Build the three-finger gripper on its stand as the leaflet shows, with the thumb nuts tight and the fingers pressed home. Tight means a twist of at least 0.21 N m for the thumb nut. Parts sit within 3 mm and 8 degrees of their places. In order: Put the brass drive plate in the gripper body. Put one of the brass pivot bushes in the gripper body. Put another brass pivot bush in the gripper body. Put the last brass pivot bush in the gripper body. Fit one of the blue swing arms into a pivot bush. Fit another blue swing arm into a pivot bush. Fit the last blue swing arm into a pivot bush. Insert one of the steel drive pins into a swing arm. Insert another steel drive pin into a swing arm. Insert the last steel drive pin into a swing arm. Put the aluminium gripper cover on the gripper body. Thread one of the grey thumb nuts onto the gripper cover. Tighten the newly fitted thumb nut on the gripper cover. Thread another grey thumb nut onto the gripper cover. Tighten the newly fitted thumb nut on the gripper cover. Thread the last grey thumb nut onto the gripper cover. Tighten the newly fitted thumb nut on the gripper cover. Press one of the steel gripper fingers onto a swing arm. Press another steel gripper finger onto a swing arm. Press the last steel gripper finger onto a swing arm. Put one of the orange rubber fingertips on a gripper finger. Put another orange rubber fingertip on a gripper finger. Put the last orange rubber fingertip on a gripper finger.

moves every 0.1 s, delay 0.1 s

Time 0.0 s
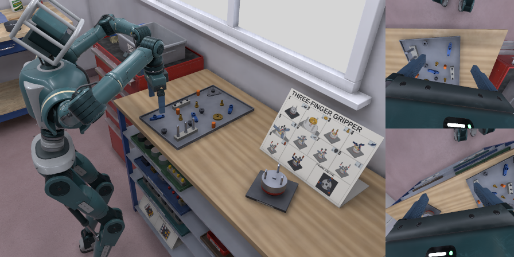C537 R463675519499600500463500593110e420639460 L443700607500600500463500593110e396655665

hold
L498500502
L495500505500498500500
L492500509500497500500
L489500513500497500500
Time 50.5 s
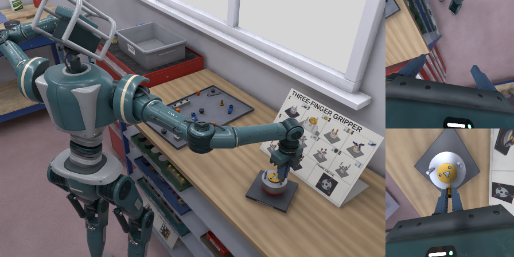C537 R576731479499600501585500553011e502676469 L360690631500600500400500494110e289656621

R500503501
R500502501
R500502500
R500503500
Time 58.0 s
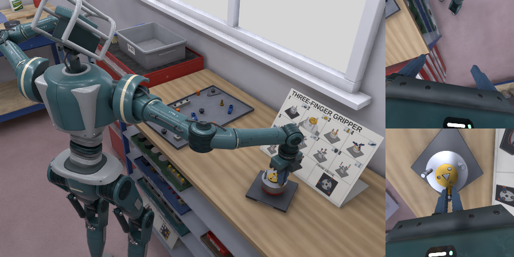C537 R576736479498600501585501553011e503676470 L360690632500600500400500494110e289656621

hold
hold
R500500500
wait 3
R500500500500500500514
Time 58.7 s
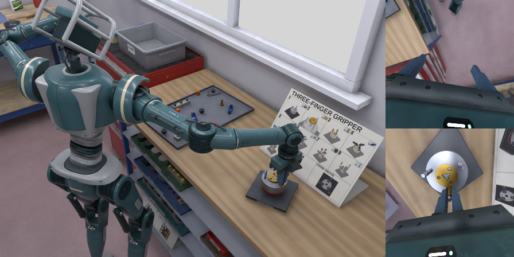C537 R576736479499600501585501553011e502676470 L360690631500600500400500494110e289656621

R500500500500500500511
hold
hold
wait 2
R501498500e501495501 Le499496500
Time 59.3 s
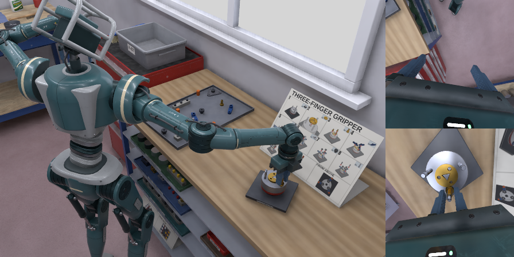C537 R576736479499600501585501553022e502676470 L360690632500600500400500494110e289656621

R502494500
R501487500
R499479500
R497470503
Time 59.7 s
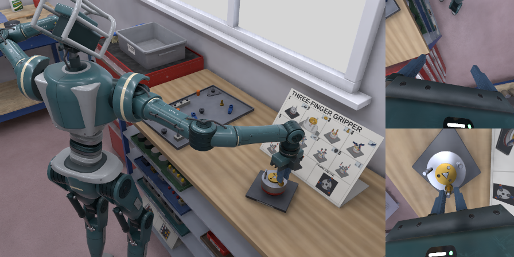C537 R576732479499600501585500553022e503674470 L360690631500600500400500494110e289655621

R495466509
R486472520
R477482530e489499489
R472492535
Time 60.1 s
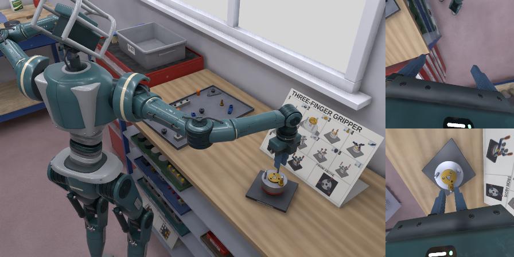C537 R572719486499600501585500553022e500670468 L360690632500600500400500494110e289655621

R470499537500500500504
R469502538e492502493
R470503538 Le499496499
R471503539e500503499
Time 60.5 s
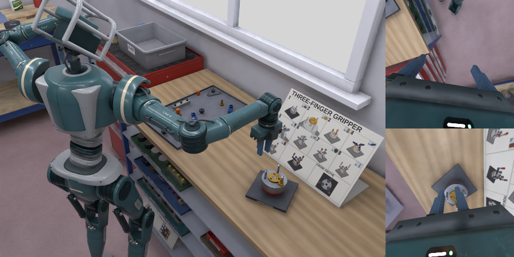C537 R559718502500600501585500553026e496671463 L360690631500600500400500494110e289657621

R472504540
R472505539
R471503539
R471503539e509503508
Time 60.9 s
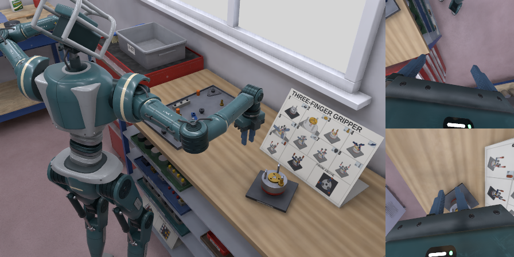C537 R547720519499600501585500553026e496671464 L360690632500600500400500494110e289655621

R470503538
R470503538
R470502539
R471501539
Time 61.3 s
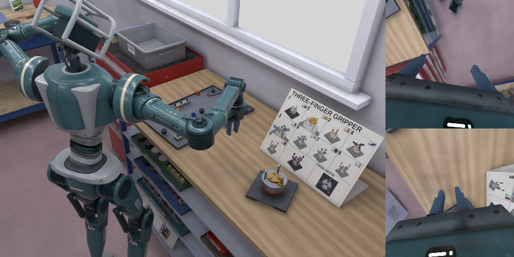C537 R534721537499600501585500553026e501671468 L360690631500600500400500494110e289655621

R471502538
R471502538
R472502538
R473501538
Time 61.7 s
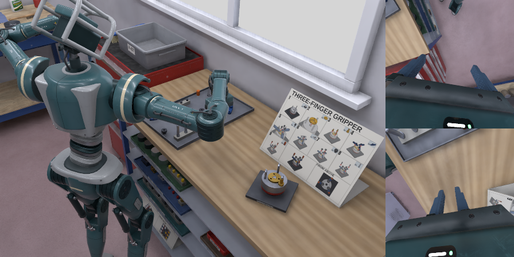C537 R521722554499600501585500553026e509671478 L360690631500600500400500494110e289655621

R473500538
R472502538
R471503539
R470503539e513500546
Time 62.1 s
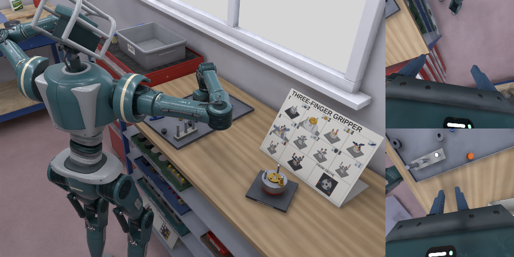C537 R508722571499600501585500553026e518672494 L360690631500600500400500494110e289655621

R469502538 Le500500501
R470502537e507500549
R472502538
R472501539
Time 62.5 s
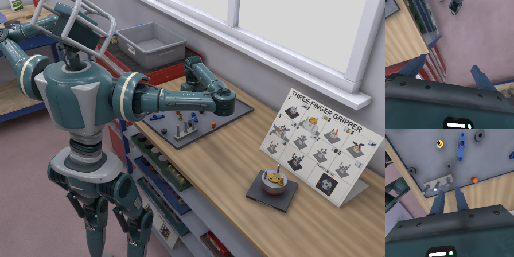C537 R495723588499600501585500553026e523673516 L360690632500600500400500494110e288655621

R472504537e496501548
R474513534 Le501502500
R478525529e493508536
R486533518
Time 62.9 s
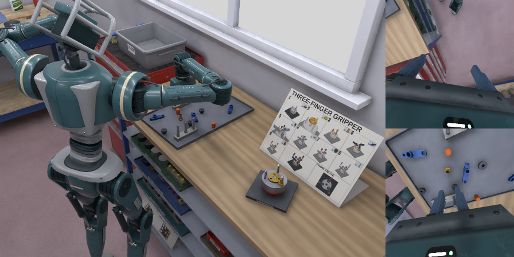C537 R483728604499600500585501553026e522675537 L360691631500600500400500494110e288655621

R494534509
R499533502
R501526501
R501517501
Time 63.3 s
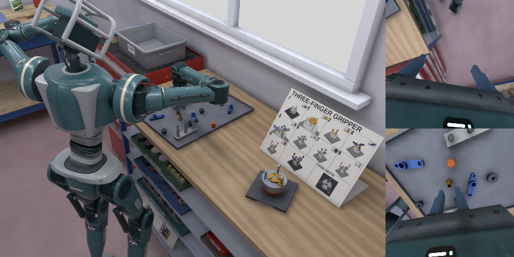C537 R481742608499600501585500553026e520680544 L360690631500600500400500494110e289656621

R501510500
R501505500
hold
hold
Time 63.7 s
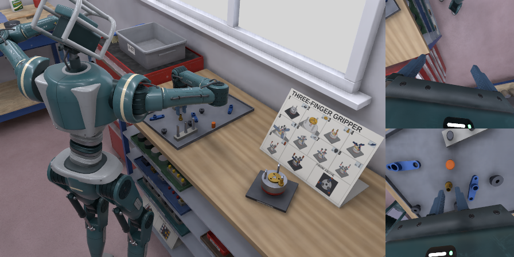C537 R481746608499600501585500553026e520682544 L360690631500600500400500494110e289656621

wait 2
R499500500
R499502501
R498504501
R498506501
R499508501
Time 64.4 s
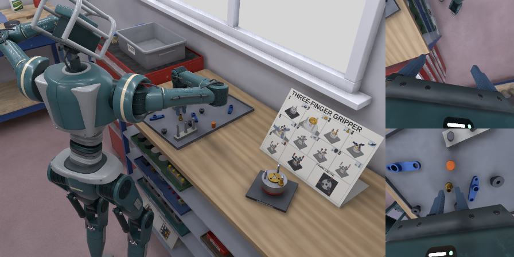C537 R481747609499600501585500553026e519682545 L360690632500600500400500494110e289656621

R500508501
R500507500
R500506500
R500505500
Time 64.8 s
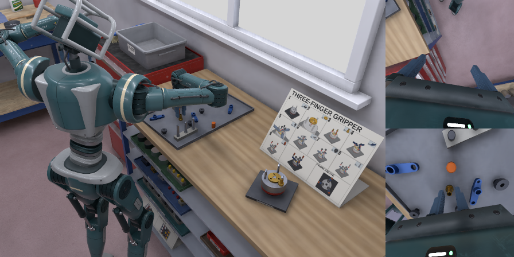C537 R481750609499600501585500553026e519684545 L360690632500600500400500494110e289656621

R500503500
R500502500
hold
R500500500500500499474
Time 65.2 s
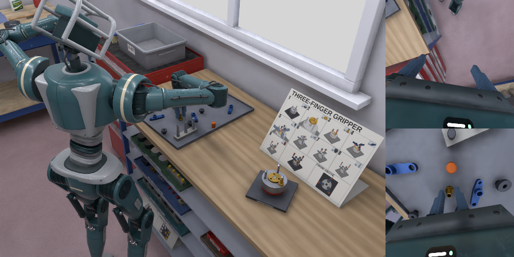C537 R481752609499600501585500553026e519684545 L360690632500600500400500494110e289656621

hold
R500500500500500500500
R500500500
hold
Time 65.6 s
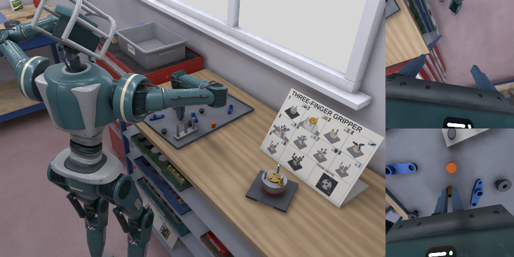C537 R481752609500600501585500553011e519684546 L360690632500600500400500494110e289656621

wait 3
R500496500
R500492499
R500485499
R500477500
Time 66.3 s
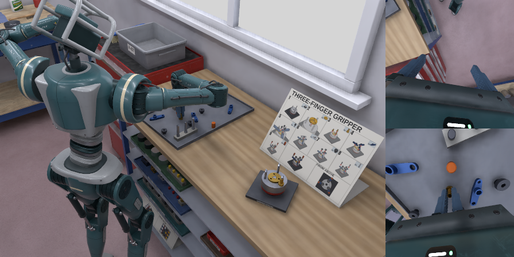C537 R481751609500600501585500553011e519684545 L360690632500600500400500494110e289656621

R500467500
R501460499
R501456499e502480498
R502454497
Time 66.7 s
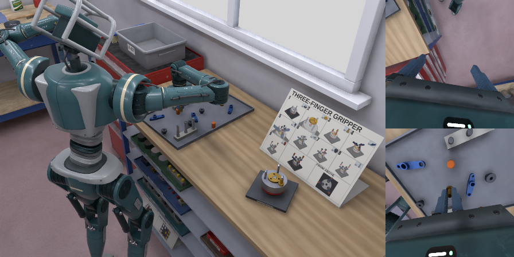C537 R481737609500600501585500553011e520679544 L360690632500600500400500494110e289656621

R509458490
R516465481
R524478472
R530490466
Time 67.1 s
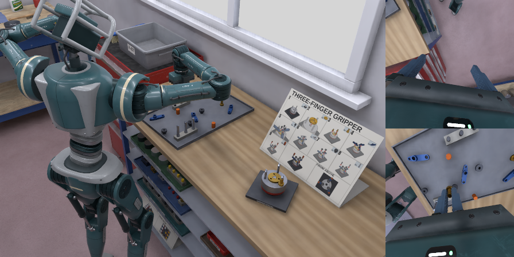C537 R485718604500600501585500553011e522671538 L360690632500600500400500494110e289656621

R532497464
R532499463
R531499463
R531499464
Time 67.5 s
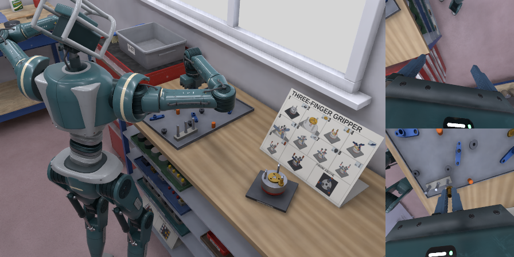C537 R498715588499600501585500553011e523671517 L360690632500600500400500494110e289656621

R531499464
R532499463
R532499463
R532498464
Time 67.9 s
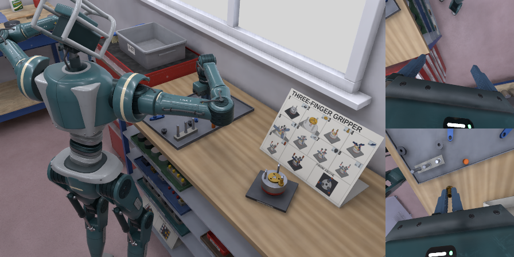C537 R512715572499600501585500553011e519672497 L360690632500600500400500494110e289656621

R532498464e485503467
R532499463
R532500463
R532501464e485502477
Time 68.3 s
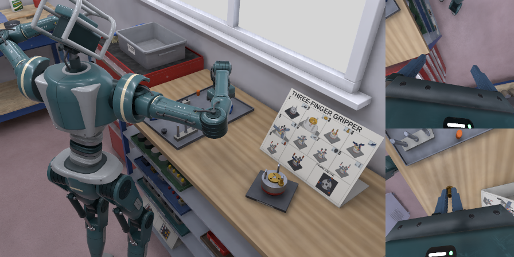C537 R526714555499600501585500553011e512672482 L360690632500600500400500494110e289656621

R532502463 Le499497499
R531501462e486502482
R531499462
R532498463
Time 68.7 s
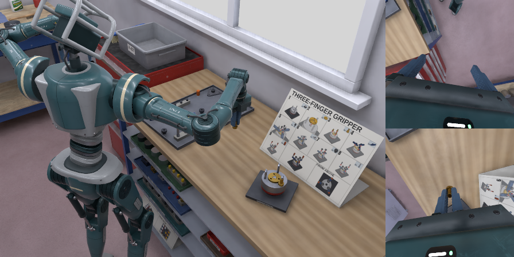C537 R540715538499600501585500553011e505672473 L360690632500600500400500494110e289656621

R532498464e493501493
R531500464 Le499497500
R531499464e498501497
R531499463
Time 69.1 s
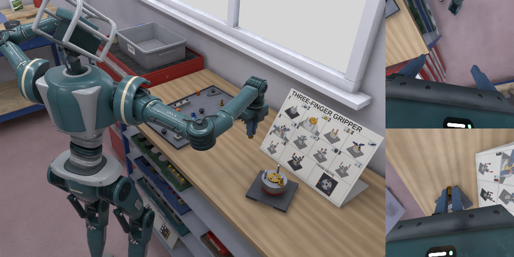C537 R554714522499600501585500553011e502672469 L360690632500600500400500494110e289656621

R531500464
R531501465
R528504467
R524507471
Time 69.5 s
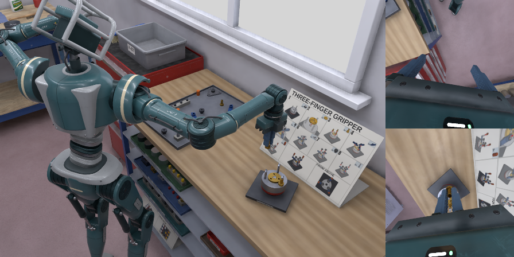C537 R568714505499600501585500553011e502672470 L360690632500600500400500494110e289656621

R517513480
R510518490e503505503
R505515496
R501509499
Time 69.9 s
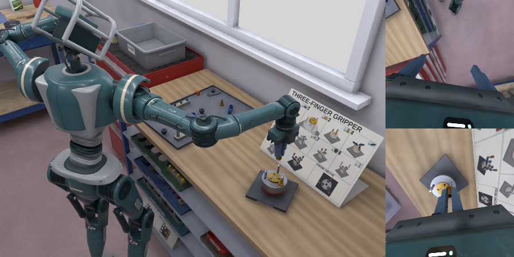C537 R575720495499600501585500553011e504672472 L360690631500600500400500494110e289656621

hold
hold
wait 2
R501500500
hold
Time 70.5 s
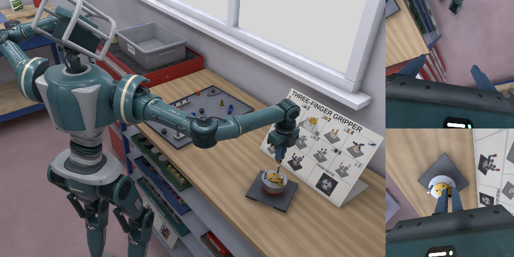C537 R575722495500600501585500553011e504673472 L360690632500600500400500494110e289656621

hold
R501501499
R501503499
R500504500
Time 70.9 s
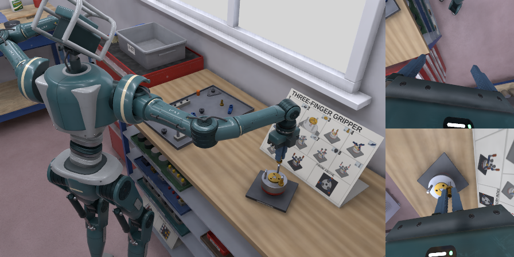C537 R576722495500600501585500553011e505673472 L360690632500600500400500494110e289656621

R500503500
R500502500
hold
R500501500
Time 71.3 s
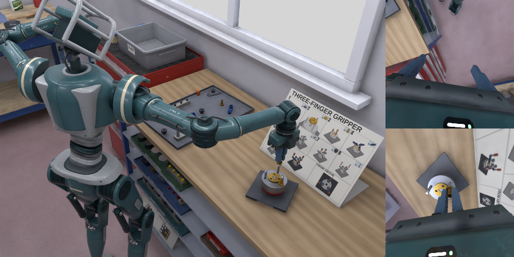C537 R576724495499600501585500553011e505673472 L360690632500600500400500494110e289656621

R500502500
R500502500
R500504500
R500506501
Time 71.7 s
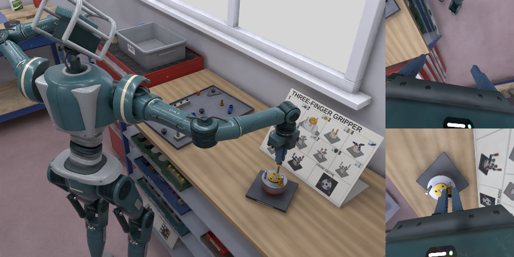C537 R576724495500600501585500553011e505673472 L360690631500600500400500494110e289656621

R500507501
R500506501
R500505501
R500505502
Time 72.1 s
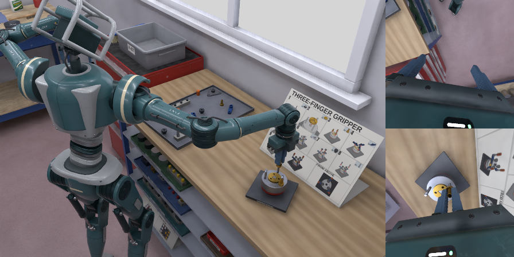C537 R576727495500600501585500553011e504673472 L360690631500600500400500494110e289656621

R500505501
R500505501
R500505501
R500506501
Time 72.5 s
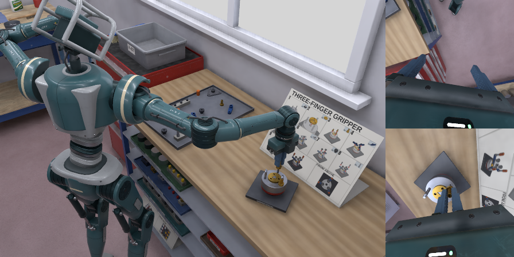C537 R576729495500600501585500553011e505673472 L360690631500600500400500494110e289656621

R500506501
R500505501
R500505501
R500506501
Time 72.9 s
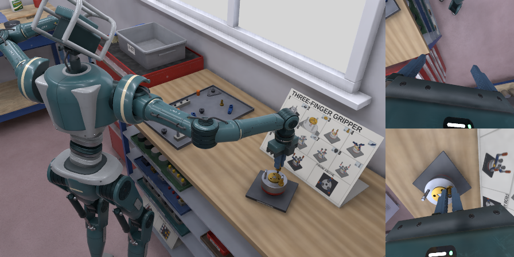C537 R576732495500600501585500553011e505674472 L360690631500600500400500494110e289656621

R500506501
R500505501
R500505501
R500506501
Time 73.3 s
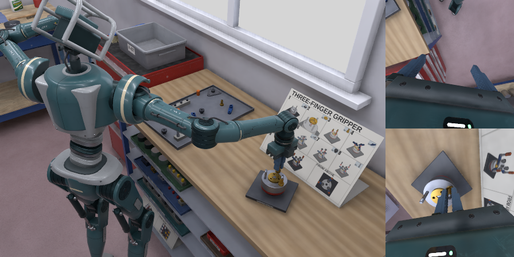C537 R576734495499600501585500553011e505674472 L360690631500600500400500494110e289656621

R500505501
R500503501
R500503501
R500500500
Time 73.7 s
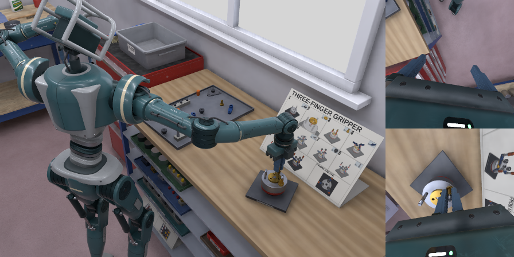C537 R576736495500600501585500553011e505674472 L360690631500600500400500494110e289656621

R500500501
hold
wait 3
R500500501500500500514
R500500501500500500511
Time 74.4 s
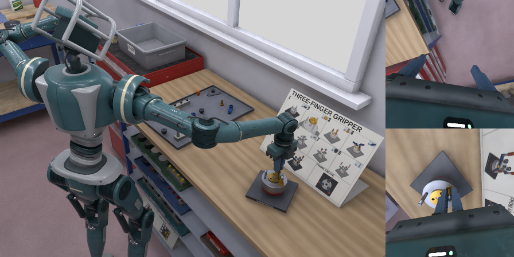C537 R576736495500600501585500553011e505674472 L360690631500600500400500494110e289656621

hold
hold
hold
hold
hold
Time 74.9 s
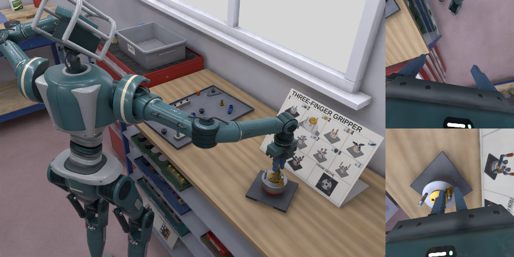C537 R576736495500600501585500553022e505674472 L360690631500600500400500494110e289656621

R500497500e501494501 Le499496500
R500492500
R500485500
R499478501
